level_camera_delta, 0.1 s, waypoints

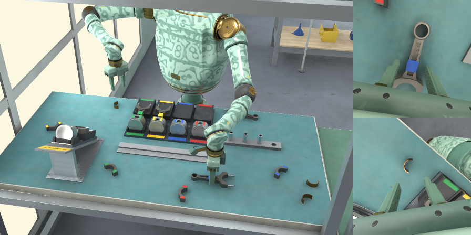R -284 1023 1753, 1 100 0, 76 -1 65, 50. L 154 1126 1214, 0 100 0, 14 0 99, 53. Base. Camera 1152, 0 57 82, 100 -1 0

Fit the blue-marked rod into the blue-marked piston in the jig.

R500500500500499500500 L500511500500499500500
